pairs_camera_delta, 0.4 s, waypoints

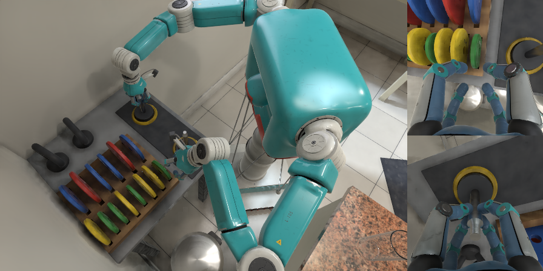R -256 -143 996, -2 47 88, -23 86 -46, 13, tips 0 -13 122, 14 0 121, 0 13 121, -13 0 121. L -91 95 813, -53 26 80, -6 -96 28, 35, tips 0 24 123, 24 0 123, 0 -24 123, -24 0 123. Base. Camera 1670, 2 -47 -88

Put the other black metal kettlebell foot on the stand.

R: position x=-1 y=+0 z=-1 rotation rx=-0.3 ry=+3.4 rz=+7.4 grip=-13 thumb thumb_x=+0 thumb_y=+21 thumb_z=-14 index index_x=-31 index_y=+0 index_z=-23 middle middle_x=+0 middle_y=-29 middle_z=-22 ring ring_x=+30 ring_y=+0 ring_z=-23 | L: position x=+0 y=+0 z=+0 grip=-1 thumb thumb_x=+0 thumb_y=+0 thumb_z=-1 index index_x=+0 index_y=+0 index_z=+0 middle middle_x=+0 middle_y=+0 middle_z=+0 ring ring_x=+0 ring_y=+0 ring_z=+0 | base forward=+0 left=+0 turn_left=+0.0
